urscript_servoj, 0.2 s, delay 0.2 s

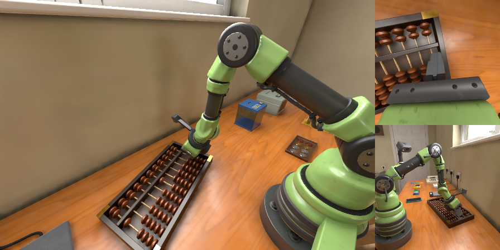R joints -16 56 118 -153 31 134, 356 56 52, 52 -12 -84, 24 -93 28, 0. Camera 66 321 425, 62 -55 -56, -66 -75 0
servoj([-0.2839, 0.9780, 2.0545, -2.6787, 0.5491, 2.3427])
rq_move(255)

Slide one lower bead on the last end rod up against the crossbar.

servoj([-0.2872, 1.0231, 1.9552, -2.5966, 0.4987, 2.2833])
